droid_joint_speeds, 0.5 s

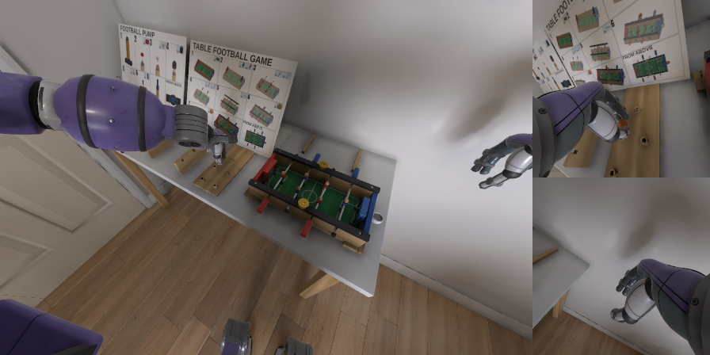R joints 135 78 -107 107 64 -61 53, 541 -393 930, 0 0 -100, 96 -27 0, 34, tips 15 22 124, 23 72 126, 6 72 126, -10 40 66. L joints 130 58 -122 114 43 -63 94, 537 262 825, 0 1 -100, -95 -32 0, 13, tips 15 -31 124, 24 -57 125, 6 -60 124, -10 -40 61. Torso joints 366. Base. Head 14 52. Camera 178 19 1238, 60 15 -78, 25 -97 0

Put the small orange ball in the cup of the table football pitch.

[0.00, 0.00, 0.00, 0.00, 0.00, 0.00, 0.00, 0.64, 0.000, 0.000, 0.000, 0.000, 0.000, 0.000, 0.000, 0.000, 0.000, 0.000, 0.000, 0.000, 0.02, 0.01, 0.01, 0.01, 0.02, -0.02, -0.02, 1.00, 0.000, -0.002, 0.000, 0.000, 0.000, 0.000, 0.000, 0.000, 0.000, 0.000, -0.003, -0.007, 0.000, 0.000, 0.000, 0.000, 0.00, 0.00]
